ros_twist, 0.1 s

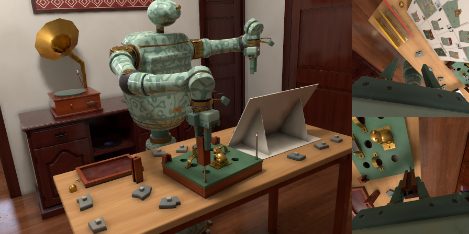R 618 -334 189, 0 1 -100, 99 -13 -1, 29. L 390 322 323, 0 0 -100, 37 -93 0, 62. Base. Camera 1216 -1007 555, -70 65 -29, 69 72 -6

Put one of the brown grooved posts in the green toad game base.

right_twist: {linear: {x: -0.003, y: -0.001, z: -0.117}, angular: {x: 0.00, y: 0.00, z: 0.00}}
right_gripper: {position: 0.000}
left_twist: {linear: {x: 0.000, y: 0.000, z: 0.000}, angular: {x: 0.00, y: 0.00, z: 0.00}}
left_gripper: {position: 0.062}
cmd_vel: {linear: {x: 0.000, y: 0.000}, angular: {z: 0.00}}
